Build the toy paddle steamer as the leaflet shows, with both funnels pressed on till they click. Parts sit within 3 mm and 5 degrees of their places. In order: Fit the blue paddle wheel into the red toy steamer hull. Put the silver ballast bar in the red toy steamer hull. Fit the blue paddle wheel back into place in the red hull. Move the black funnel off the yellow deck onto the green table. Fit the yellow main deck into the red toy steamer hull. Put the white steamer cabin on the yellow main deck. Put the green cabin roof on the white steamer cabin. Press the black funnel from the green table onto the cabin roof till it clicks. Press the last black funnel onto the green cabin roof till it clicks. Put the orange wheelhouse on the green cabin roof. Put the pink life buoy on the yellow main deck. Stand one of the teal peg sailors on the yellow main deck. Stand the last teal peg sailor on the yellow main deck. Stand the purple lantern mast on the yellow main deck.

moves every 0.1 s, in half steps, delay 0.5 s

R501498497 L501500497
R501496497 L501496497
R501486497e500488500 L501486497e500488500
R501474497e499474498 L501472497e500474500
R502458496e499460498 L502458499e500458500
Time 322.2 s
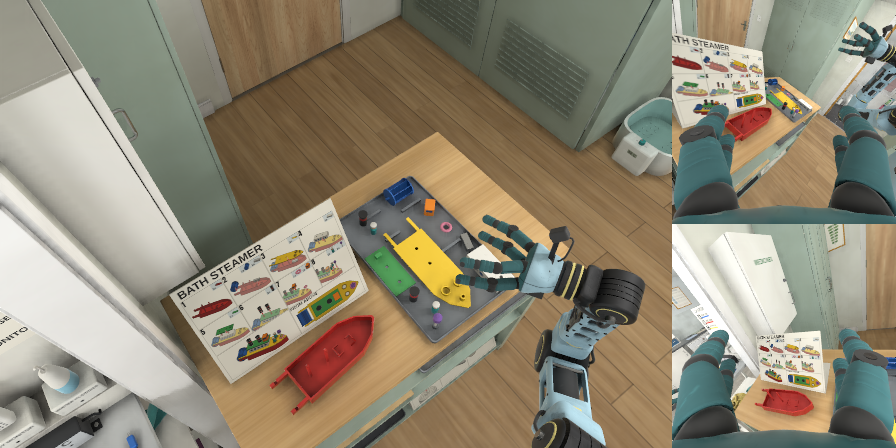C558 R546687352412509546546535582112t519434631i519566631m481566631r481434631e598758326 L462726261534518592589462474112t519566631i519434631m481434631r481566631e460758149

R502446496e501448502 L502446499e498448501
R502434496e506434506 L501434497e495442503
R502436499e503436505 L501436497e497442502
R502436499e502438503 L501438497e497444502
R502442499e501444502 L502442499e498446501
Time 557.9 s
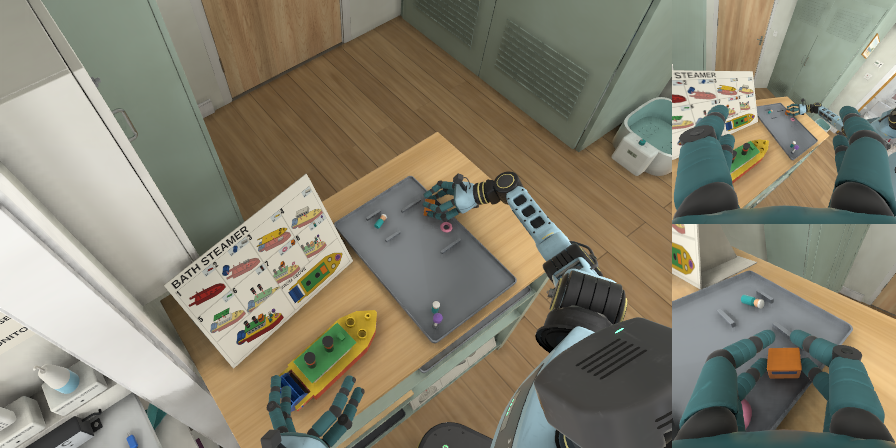C558 R546795449414549516518500598017t519482631i519516631m481525632r481475632e609745369 L477701297520518596592462488112t519566631i519434631m481434631r481566631e492733186

R492462486500496500500m500484495r500516495
R480448465500490500500m500483495r500517495
R464446440500484500500m500482494e537498479
R448450417500478500500r500518494e536500475
R439458401500474500500m500481493r500519493e530502476
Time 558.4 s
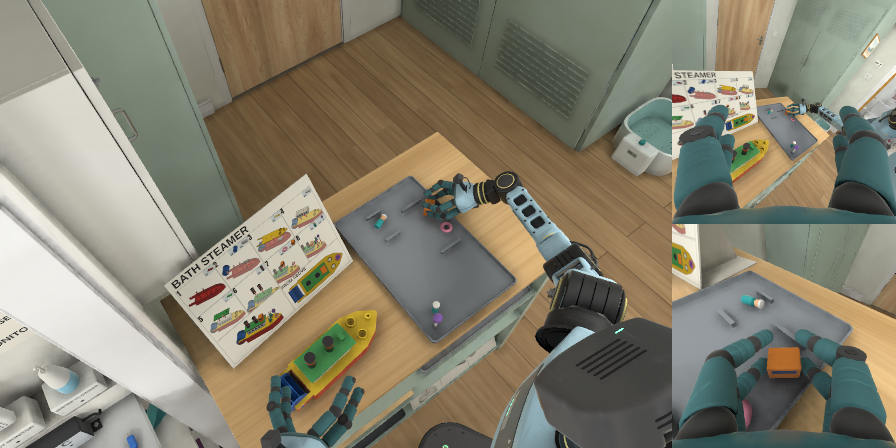C558 R546794449414549516518500598022t519481631i519519631m481525633r481475633e610745369 L477701297520518596592462488112t519566631i519434631m481434631r481566631e492733186

R433464393498470501500m500480493r500520493
R431470390499470503500m500479493r500521493
R430474388499468503500m500478492r500522492
R430478388498468501500m500477492r500523492
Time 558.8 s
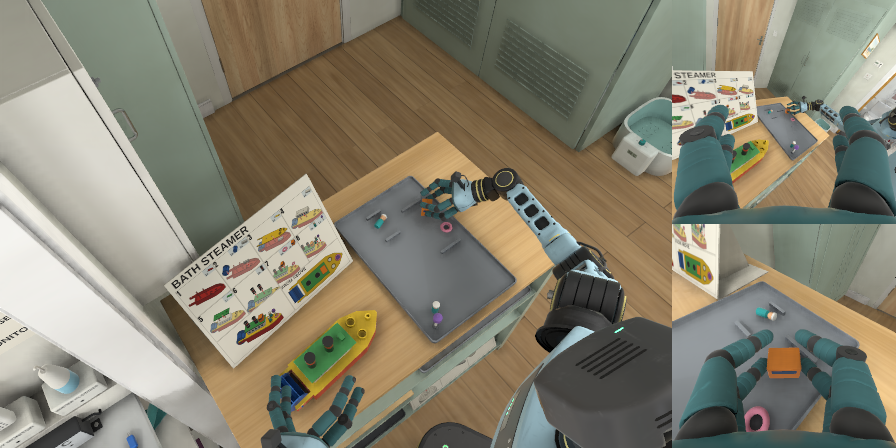C558 R542787443414549511513499599022t519481631i519519631m481524632r481475633e614745366 L477701297520518596592462488112t519566631i519434631m481434631r481566631e492733186

R430478388498468501500m500477491r500524491
R430478388498470501500m500476491r500525491
R430478388498470501500m500475490r500525490
R430480388500470500500m500474490r500526490
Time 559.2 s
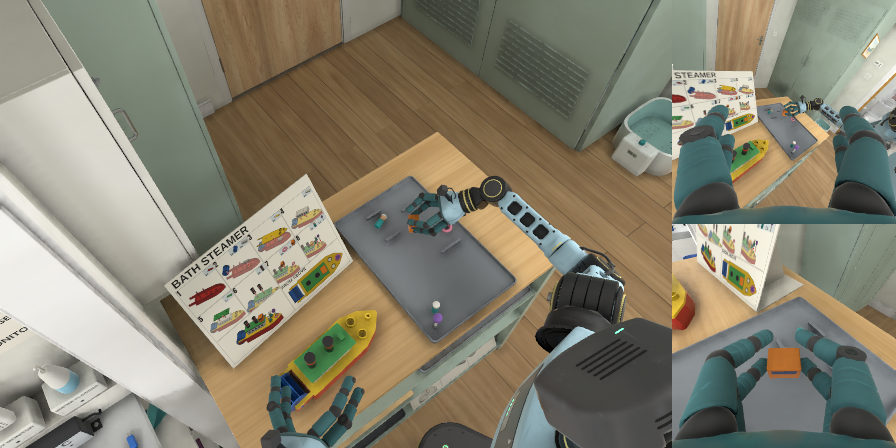C558 R531781425413550498497499600022t519481631i519519631m481524632r481476632e619746362 L477701297520518596592462488112t519566631i519434631m481434631r481566631e492733186

R430480388500468500500m500473489r500527489
R430478388500468500500r500528489
R430478388498468501500m500472488r500529488e467504519
R431478390499470503500m500471488
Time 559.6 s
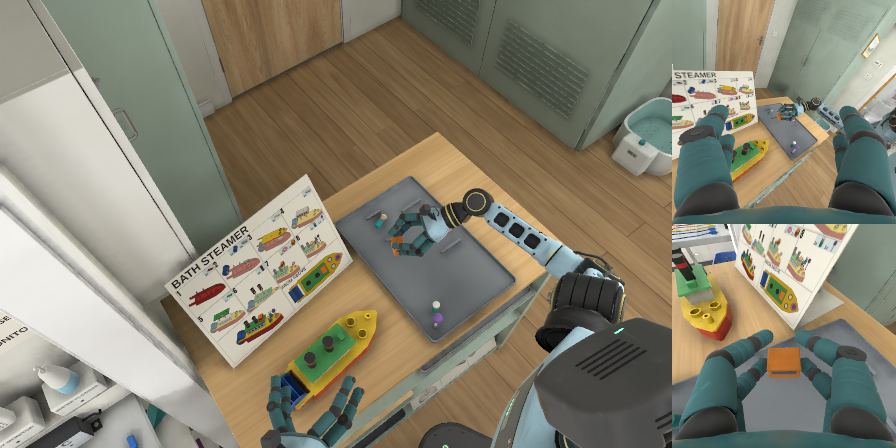C558 R519777406415550482480500598022t519481631i519519631m481524632r481476632e618747360 L477701297520518596592462488112t519566631i519434631m481434631r481566631e492733186

R431480390499470503500m500470487r500530487
R431480390500470500500r500531487
R428480389500470500500m500469486r500532486
R434484395500470500500m500468486r500533485
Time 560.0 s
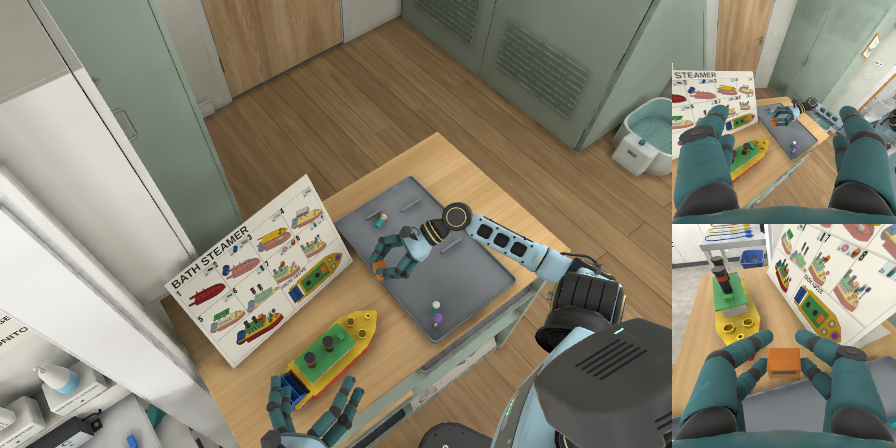C558 R507774387420550468463500593022t519481631i519519631m481524632r481476632e615748361 L477701297520518596592462488112t519566631i519434631m481434631r481566631e492733186

R440488405500474500500m500467485
R451494422500478500500r500534484
R460498438500482500500m500466484r500535484
R474502457m500465484r500535483
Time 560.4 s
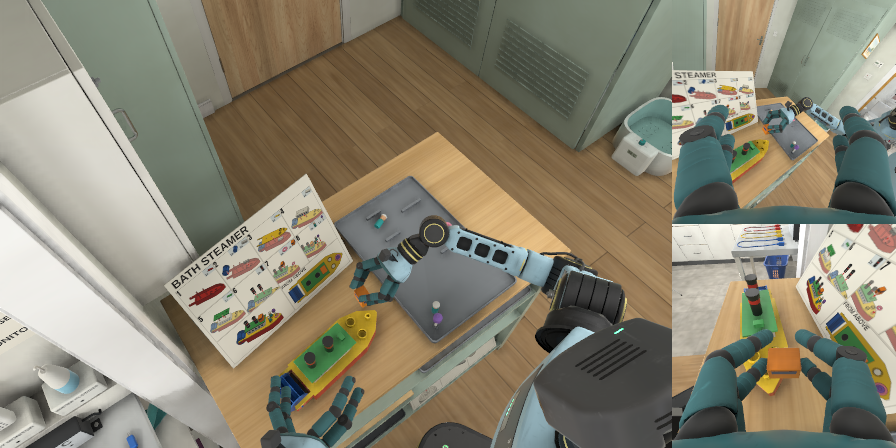C558 R495771369426550454448500585022t519481631i519519631m481524632r481476632e608749364 L477701297520518596592462488112t519566631i519434631m481434631r481566631e492733186

R486504476m500465483r500536482
R496502489501498502500m500464483r500537482
R500502496m500463482r500537481
Rr500538481
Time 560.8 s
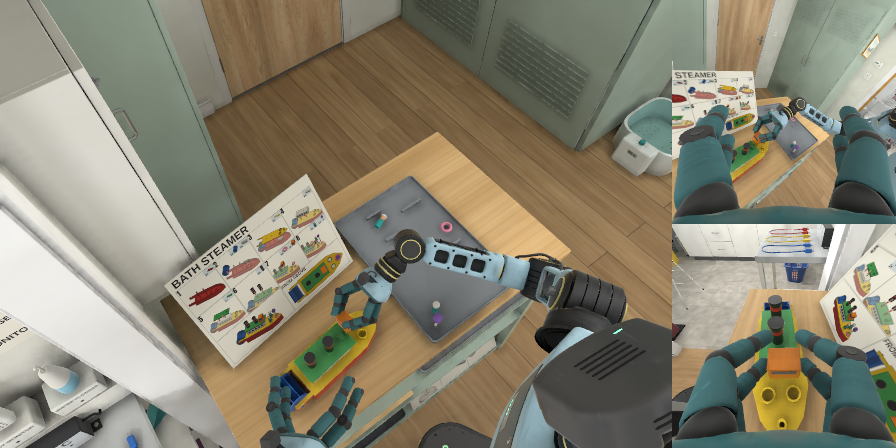C558 R485770353434550444436500577022t519481631i519519631m481524632r481476632e597751365 L477701297520518596592462488112t519566631i519434631m481434631r481566631e492733186

Rm500462481r500539480
Rm500461480
Rr500540479
Rm500460479
